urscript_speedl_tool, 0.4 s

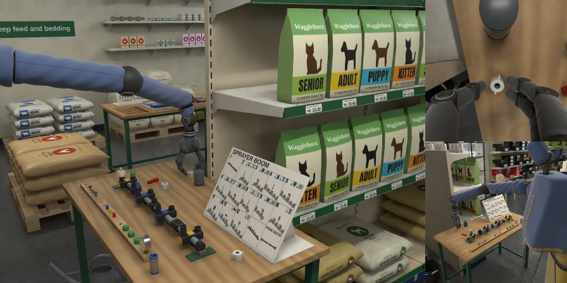R -124 696 1890, -1 100 0, -92 -1 -38, 38, tips 0 -31 177, 15 30 178, -15 30 178. Base. Camera 1584, 0 28 96, 100 1 0

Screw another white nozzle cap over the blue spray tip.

speedl(in_tool([0.001, -0.001, 0.023, 0.00, 0.00, 0.00]), a=5)
rq_move(192)
set_thumb([0.000, 0.000, 0.000])
set_index([0.000, 0.000, 0.000])
set_middle([0.000, 0.000, 0.000])
set_base([0.000, 0.000, 0.000])
